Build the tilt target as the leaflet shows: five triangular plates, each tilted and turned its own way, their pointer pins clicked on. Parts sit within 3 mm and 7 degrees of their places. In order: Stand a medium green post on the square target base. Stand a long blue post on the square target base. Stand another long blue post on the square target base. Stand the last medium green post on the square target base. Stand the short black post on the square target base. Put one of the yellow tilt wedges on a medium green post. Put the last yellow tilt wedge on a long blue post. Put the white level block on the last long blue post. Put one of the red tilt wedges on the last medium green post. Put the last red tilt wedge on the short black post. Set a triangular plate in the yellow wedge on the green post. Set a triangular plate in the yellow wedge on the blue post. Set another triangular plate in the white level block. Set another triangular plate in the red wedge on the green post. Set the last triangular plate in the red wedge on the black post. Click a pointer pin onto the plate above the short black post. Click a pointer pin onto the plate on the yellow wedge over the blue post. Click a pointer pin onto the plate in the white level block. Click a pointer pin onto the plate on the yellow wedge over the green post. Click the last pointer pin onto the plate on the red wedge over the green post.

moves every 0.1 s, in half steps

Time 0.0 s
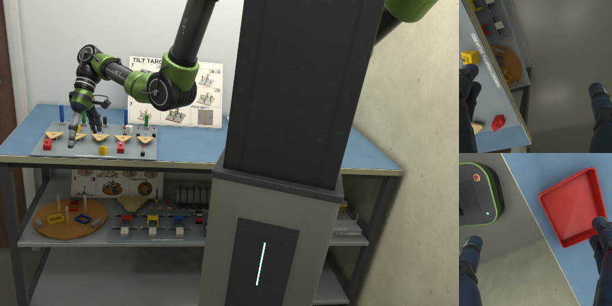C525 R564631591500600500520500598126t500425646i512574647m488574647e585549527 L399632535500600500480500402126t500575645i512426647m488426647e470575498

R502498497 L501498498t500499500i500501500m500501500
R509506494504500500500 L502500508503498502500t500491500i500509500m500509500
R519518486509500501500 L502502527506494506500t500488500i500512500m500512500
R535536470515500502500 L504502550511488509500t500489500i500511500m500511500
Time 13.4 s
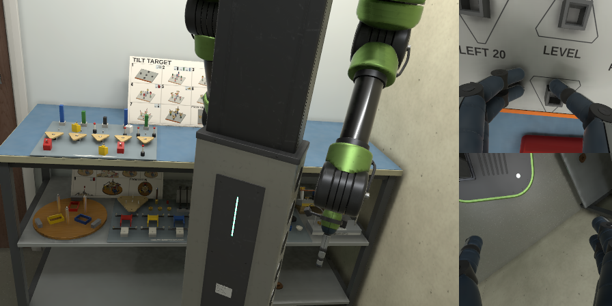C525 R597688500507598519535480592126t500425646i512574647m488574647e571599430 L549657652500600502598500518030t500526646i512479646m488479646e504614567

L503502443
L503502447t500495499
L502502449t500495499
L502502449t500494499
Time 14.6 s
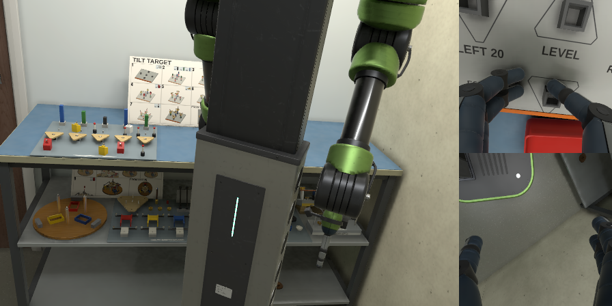C525 R598688500507598519535480591126t500425646i512574647m488574647e571599429 L549657641500600500599500517026t500522645i512479646m488479646e502618558

L500500507
L500500507
hold
Lt500502500
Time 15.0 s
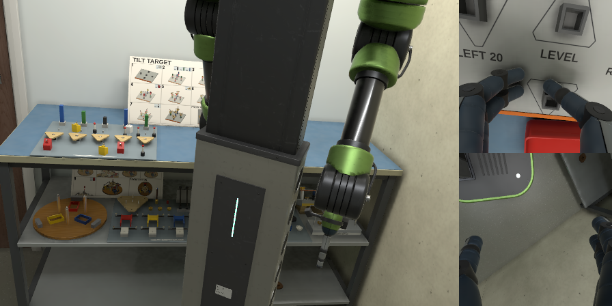C525 R598689499507598519535479591126t500425646i512574647m488574647e571600430 L549657642500600500599500516022t500518645i512479646m488479646e502617560

Lt500504501
Lt500505501
L499496497
L499484497
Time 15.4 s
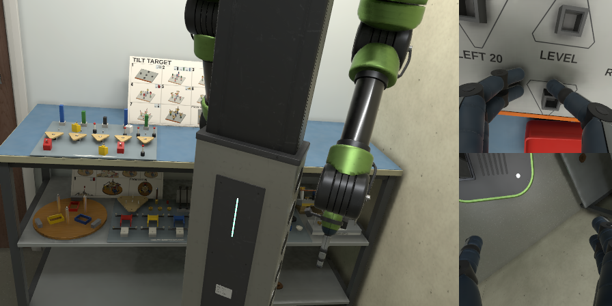C525 R598689500507598519535479591126t500425646i512574647m488574647e571600430 L549657643500600500599500516026t500522646i512479646m488479646e502617560

L497472498
L479458496500498500500
L458452492500494500500
L423456487500484500500
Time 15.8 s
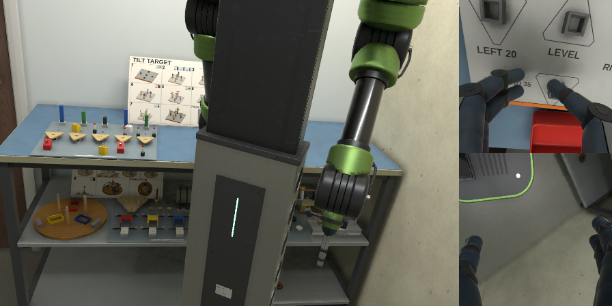C525 R598689500507598519535480591126t500425646i512574647m488574647e571600430 L545650642500600500598500518027t500523646i512479646m488479646e502617560

L396464484499476502500
L378474484499466502500
L370478484499462502500
L369482485499458502500
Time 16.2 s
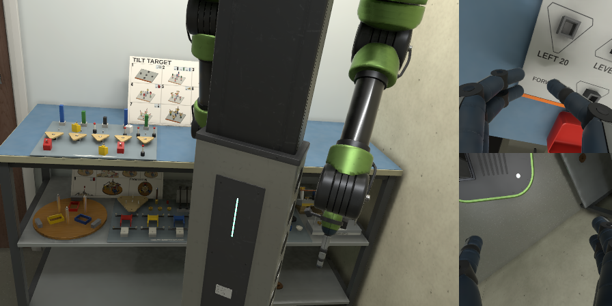C525 R598688500507598519535479591126t500425646i512574647m488574647e571600430 L527646639500600500594500534027t500523646i512479646m488479646e495620554

L370482488499458502500
L371484491499458502500
L371484491499460502500
L372484492499460502500
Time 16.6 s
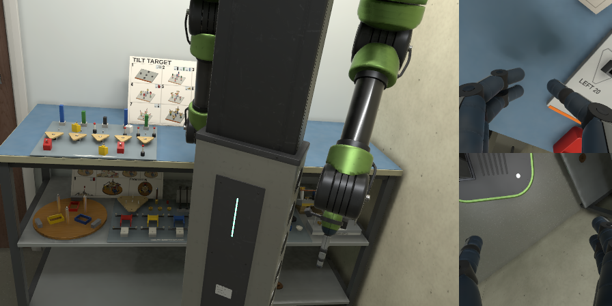C525 R598688500507598519535479591126t500425646i512574647m488574647e571600430 L504643637500600499582500557027t500523646i512479646m488479646e490621549

L371484494499460502500
L370486495499458502500
L370486495501458503500
L371488498502458501500
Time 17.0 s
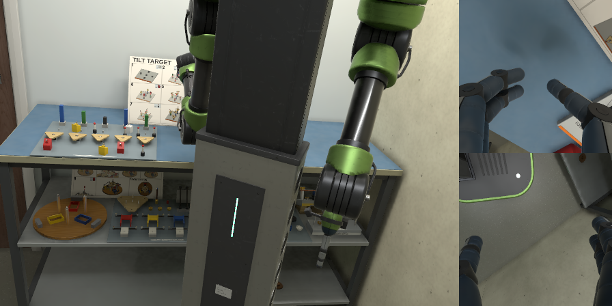C525 R598688500507598519535479591126t500425646i512574647m488574647e571600430 L481641636501600499565501576027t500523646i512479646m488479646e486621547

L371488498502460501500
L370488500499460502500
L371488501499458502500
L370488503501460503500
